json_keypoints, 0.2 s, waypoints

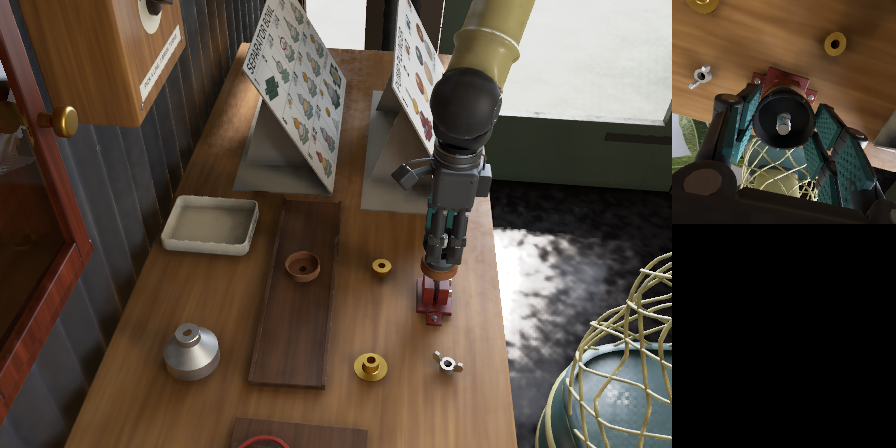R 641 101 915, 0 1 -100, -8 -100 -1, 54. Base. Camera 801 801 1585, 0 -74 -68, -100 -1 1
{"arm": {"points": [641.4, 99.4, 1035.5, 644.2, 137.4, 915.9, 638.1, 63.7, 915.1]}, "base": [0.0, 0.0, 0.000]}

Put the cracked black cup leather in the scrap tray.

{"arm": {"points": [668.0, 90.0, 1087.9, 670.1, 124.1, 968.0, 665.0, 56.3, 967.9]}, "base": [-0.2, 0.0, 0.000]}
